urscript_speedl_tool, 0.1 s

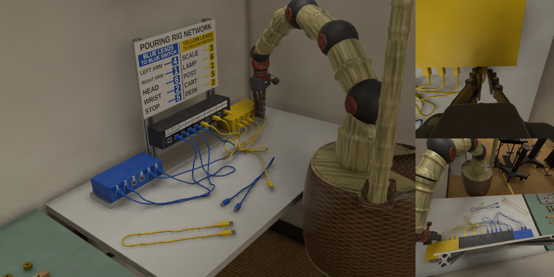R 197 803 1857, 0 100 0, 64 0 77, 14. Base. Camera 864, -2 44 90, 100 6 0

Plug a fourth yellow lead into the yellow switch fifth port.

speedl(in_tool([0.000, 0.000, 0.000, 0.00, 0.00, 0.00]), a=5)
rq_move(200)
set_base([0.000, 0.000, 0.00])
